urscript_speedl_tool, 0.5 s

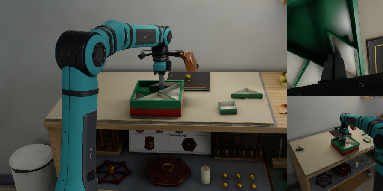R 35 678 1491, 0 100 0, 16 0 99, 2. Camera 1556, -3 43 90, 100 6 0

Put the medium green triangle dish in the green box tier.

speedl(in_tool([0.000, -0.001, -0.004, 0.00, -0.01, 0.00]), a=5)
rq_move(216)
